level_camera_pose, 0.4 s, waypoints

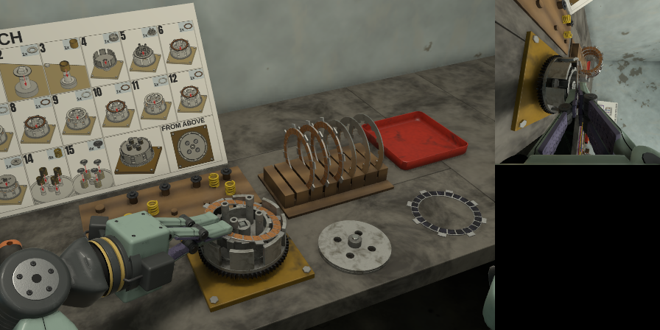R -59 447 497, 68 29 67, 21 -96 20, 1. Base. Camera 538, -1 57 82, 100 3 0
R485612374568529567521404520001 B500500500

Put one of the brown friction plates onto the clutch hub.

R485612374568529567521404520015
